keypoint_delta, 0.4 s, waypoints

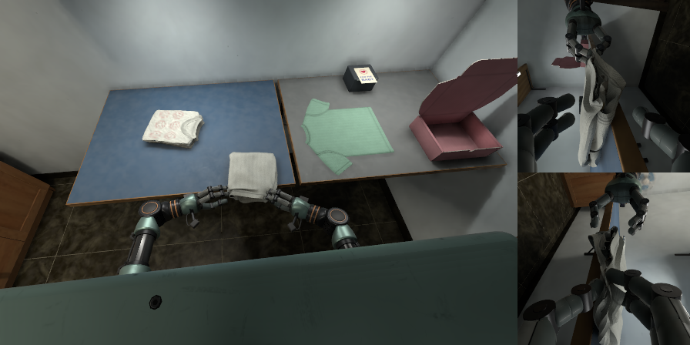R 36 678 280, -88 18 44, -16 -98 8, 1, tips 0 -7 142, 12 10 145, -12 11 145. L -125 680 284, 93 17 34, -16 99 -6, 64, tips 0 41 145, 12 -40 147, -12 -40 147. Base. Camera 1476, 0 87 49, 100 0 0

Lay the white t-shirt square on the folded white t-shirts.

R500500500499496500501504500t500516491i500484493m500484493 L529500515499506499501497500t500500500i500500500m500500500
